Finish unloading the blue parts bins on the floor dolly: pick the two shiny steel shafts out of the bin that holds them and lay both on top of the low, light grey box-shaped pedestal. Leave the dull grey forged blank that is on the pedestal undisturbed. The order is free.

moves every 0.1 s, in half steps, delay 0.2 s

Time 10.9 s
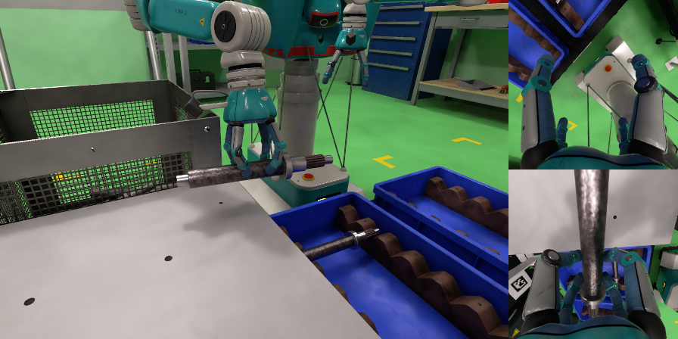C527 R493553354511597479551513585037t500473622i524500622m500524622r474500622e441488421 L563533461500600500410500456126t500573623i573500623m500427623r427500623e635474465

R420488443492506496500i460498471m498460470r542498469
R420490443494506496500i460498471m498460470r542498469
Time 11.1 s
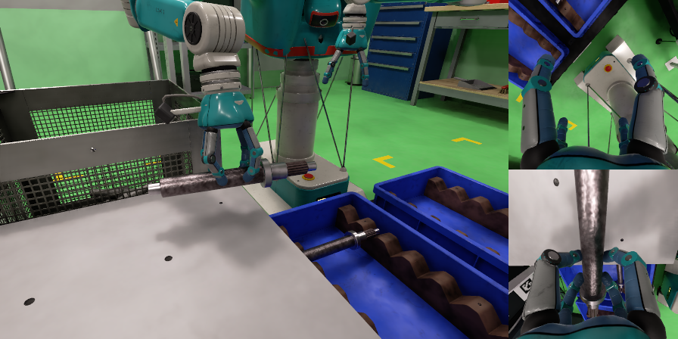C527 R484553347512596476553514583037t500473622i524500622m500524622r474500622e441487422 L563533461500600500410500456126t500573623i573500623m500427623r427500623e635474465

R424500445i460498471m498460470r542498469
R430514452496502498500i460498470m498460469r542498469
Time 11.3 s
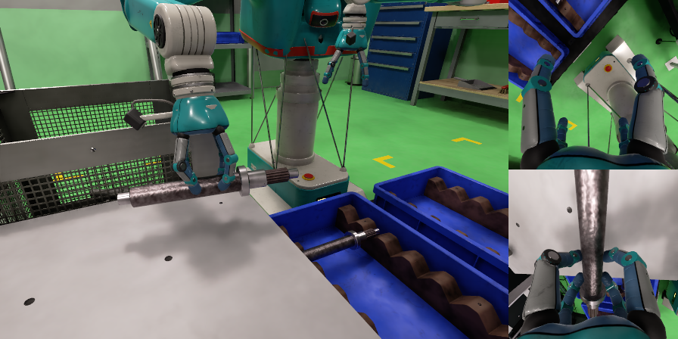C527 R475553341513595473555515582037t500473622i524500622m500524622r474500622e442488421 L563533461500600500410500456126t500573623i573500623m500427623r427500623e635474465

R446528466i460498470m498460469r542498469
R466534480i460498470m498460469r542498469
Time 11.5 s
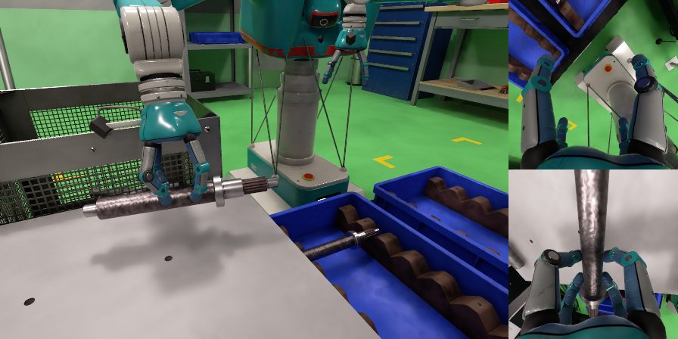C527 R469554336514595472556515581037t500473622i524500622m500524622r474500622e444488420 L563533461500600500410500456126t500573623i573500623m500427623r427500623e635474465

R486528490i460498471m498460470r542498469
R494518496i460498471m498460470r542498469
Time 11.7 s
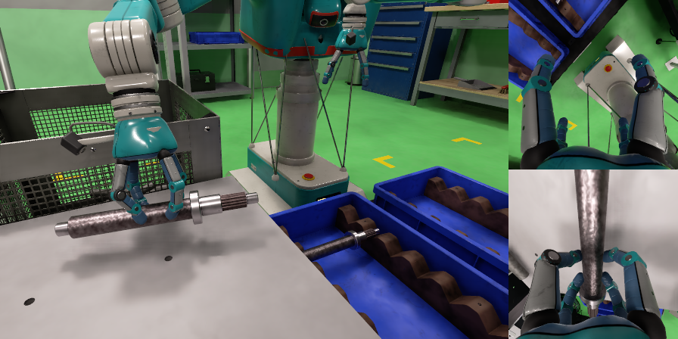C527 R462560331514595472557516581037t500473622i524500622m500524622r474500622e451492417 L563533461500600500410500456126t500573623i573500623m500427623r427500623e635474465

R498508500i460498471m498460470r542498469
R500500502i460498471m498460470r542498469
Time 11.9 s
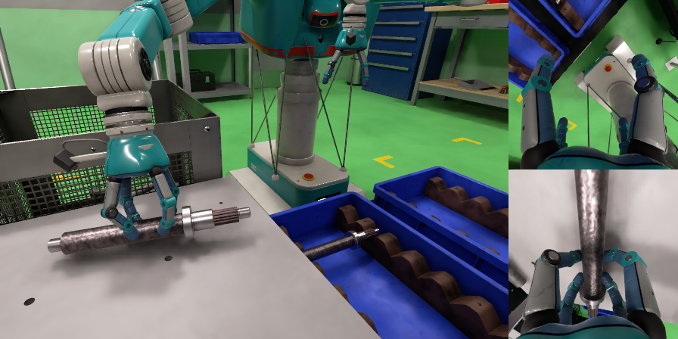C527 R460564330514595471557516581037t500473622i524500622m500524622r474500622e454493415 L563533461500600500410500456126t500573623i573500623m500427623r427500623e635474465

R500500502i460498471m498460470r542498469
R500502502i460498471m498460470r542498469
